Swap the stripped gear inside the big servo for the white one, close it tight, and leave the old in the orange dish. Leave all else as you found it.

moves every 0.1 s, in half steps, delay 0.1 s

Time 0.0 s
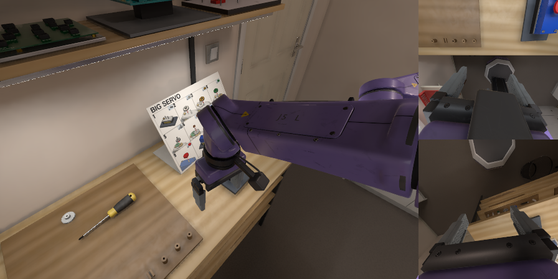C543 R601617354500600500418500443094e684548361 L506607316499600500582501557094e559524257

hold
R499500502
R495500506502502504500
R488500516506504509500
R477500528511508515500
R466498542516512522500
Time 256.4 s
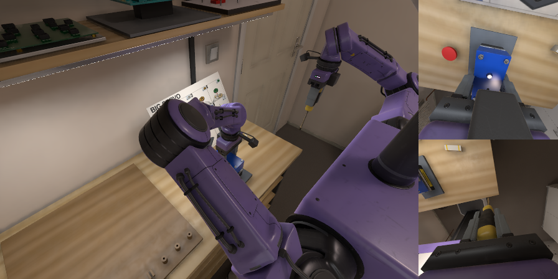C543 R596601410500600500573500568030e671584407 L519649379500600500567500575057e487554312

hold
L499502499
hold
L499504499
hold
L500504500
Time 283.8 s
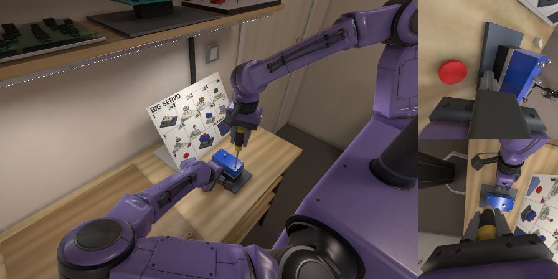C543 R525610367500600500407500537030e603525371 L513663369542577547552437557000e461581275

R499494501500368500500e502538596
R497498503499348499500
R499500501500342500500e495550589
R499500501500340500500
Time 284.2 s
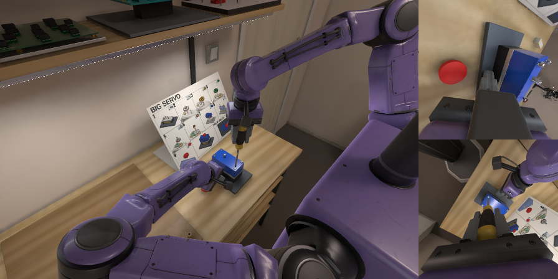C543 R525609367500600500404500472030e603531385 L513663369542577547552437558000e461581275

R499500501500340500500
R500500503500340500500
R499500501500340500500
R499500501499340499500e486562561
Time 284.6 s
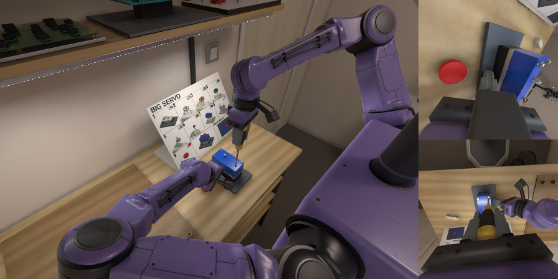C543 R525609367500600500458500409030e602539396 L513663369542577547552437558000e461581275

R499500501499340499500
R499500501500340500500e481572557
R499502501500340500500
R500502500500340500500e480574544
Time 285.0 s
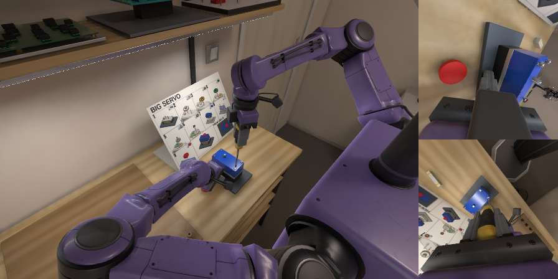C543 R525609367500600500541500409030e599549405 L513663369542577547552437558000e461581275

R500500500500340500500
R499500501500340500500e478576534
R499500501500340500500
R499502501500340500500e475576526
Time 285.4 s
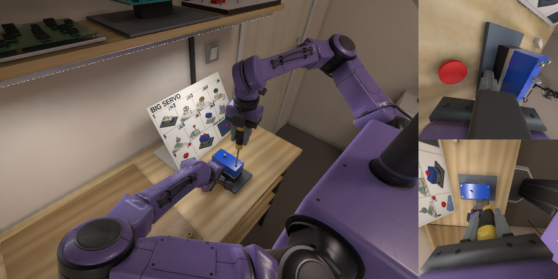C543 R525609366500600500596500471030e596560411 L513663369542577547552437557000e461581275

R499500501500340500500
R499500501500340500500e473576516
R499500501500340500500
R499502501500340500500e470582508
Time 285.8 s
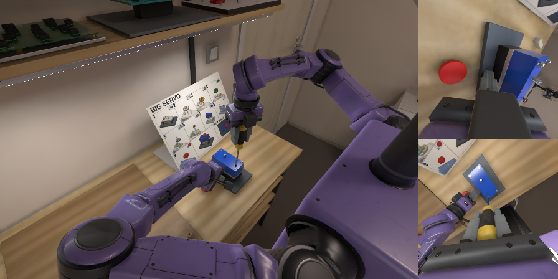C543 R525609367500600500584500554030e592572414 L513663369542577547552437557000e461581275

R499502501500338500500
R499502501499338499500
R499500501499340499500e484544499
R499500501500340500500e493520499
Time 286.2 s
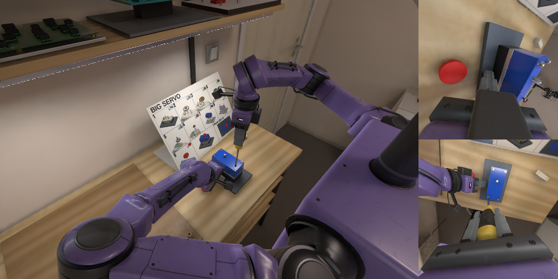C543 R525609367500600500514500599030e588582414 L513663369542577547552437557000e461581275

R499500501500340500500e496508499
R500500500500340500500e496506499
R500500500500340500500e496512499
R500500500499348499500
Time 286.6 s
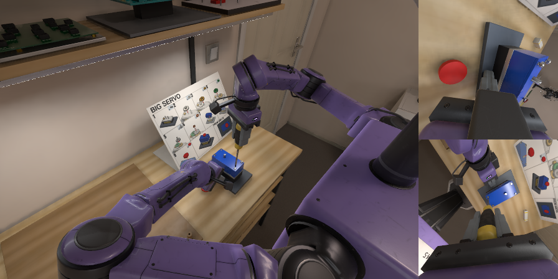C543 R525609367500600500435500576030e587584414 L513663369542577547552437557000e461581275

R499500501499386499500
R499500501
hold
R499502501500490500500
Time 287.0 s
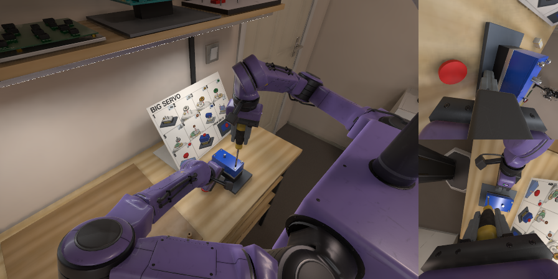C543 R525609367500600500404500527030e586587413 L513663369542577547552437557000e461581275

hold
hold
hold
hold
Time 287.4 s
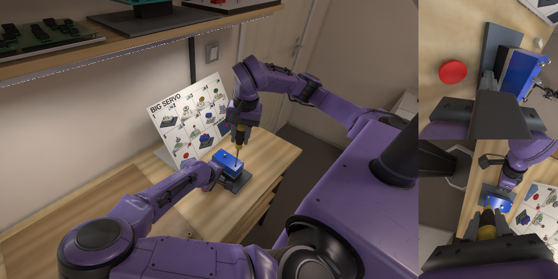C543 R525609367500600500403500525030e586587413 L513663369542577547552437557000e461581275

hold
R499510501
R499520501500508500500
R499520501500548500500
R499514501500594500500
R499506501500632500500e523448508
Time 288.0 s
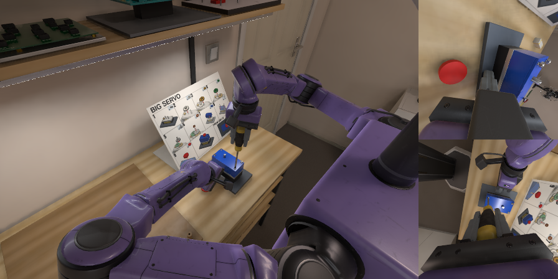C543 R525612367500600500410500543030e587587414 L513663369542577547552437557000e461581275

R500504500500650500500
R499504501500658500500e524432501
R499506501500660500500
R499504501499660499500e522430494
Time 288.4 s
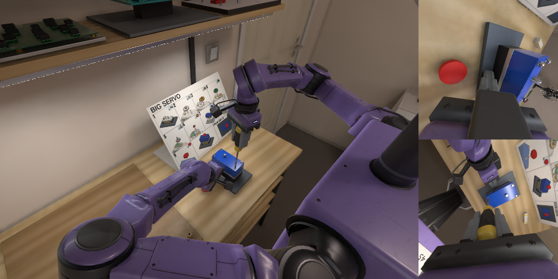C543 R525612366499600500469500595030e591576414 L513663369542577547552437557000e461581275

R499504501499660499500
R499504501499660499500e521428484
R499506501500662497500
R499506501499662499500e519430477
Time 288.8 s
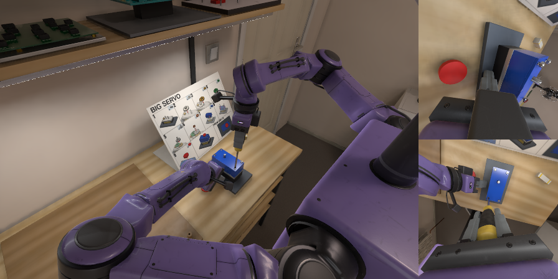C543 R525612366499600500551500586030e595565412 L513663369542577547552437557000e461581275

R499504501499662499500
R499506501499660499500e516432469
R499506501499660499500
R499506501499660499500e515432459
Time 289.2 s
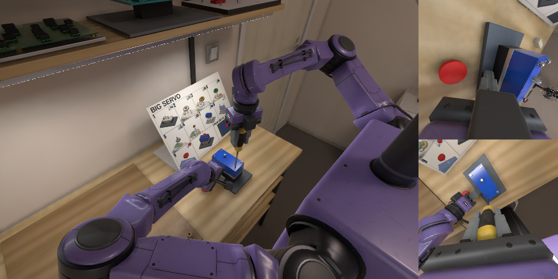C543 R525612366499600500598501518030e598554408 L513663369542577547552437557000e461581275

R499506501499662499500
R499506501499662499500e513434449
R499506501499662499500
R499506501499660499500e511438439
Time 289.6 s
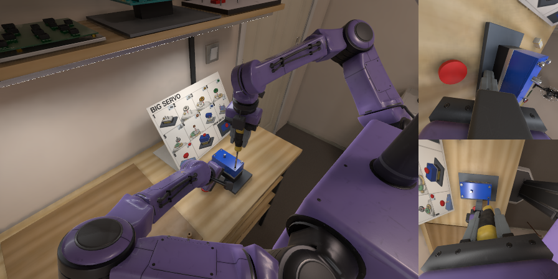C543 R525612367500600500578500437030e600543400 L513663369542577547552437557000e461581275

R500504500499660499500
R500506500500660500500e508442428
R500506500500662500500
R500506500500662500500
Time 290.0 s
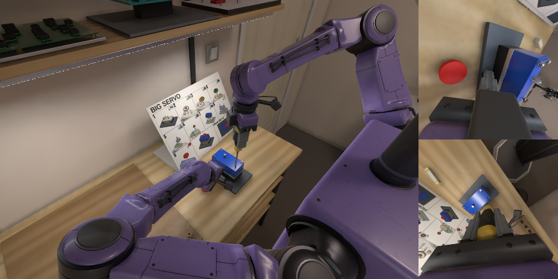C543 R525612367500600500503500400030e602534389 L513663369542577547552437557000e461581275

R499504501499662499500e502454414
R499504501499662499500
R499504501500660500500e497472431
R499504501500660500500e499482455
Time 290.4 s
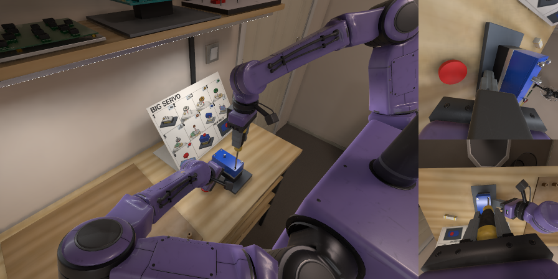C543 R525612367500600500426500432030e602527376 L513663369542577547552437557000e461581275

R500504500500660500500e499490475
R500504500500662500500e498494484
R499504501500654500500e500496489
R499504501501614499500
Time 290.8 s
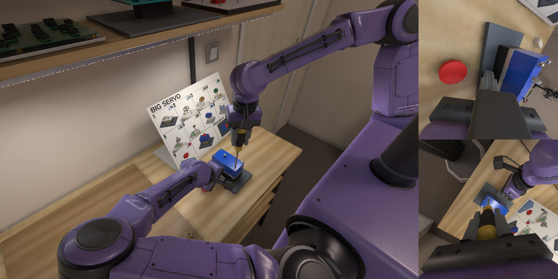C543 R525612367500600499401500511030e602526373 L513663369542577547552437557000e461581275

hold
Re500500497
R500504500501510501500
hold
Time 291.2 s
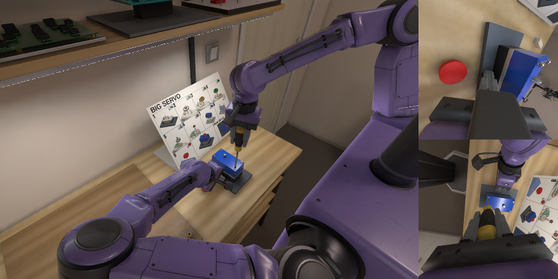C543 R525612367500600499408501539030e602526372 L513663369542577547552437557000e461581275

hold
hold
R499494501
R499484501500490500500
R499482501500450500500
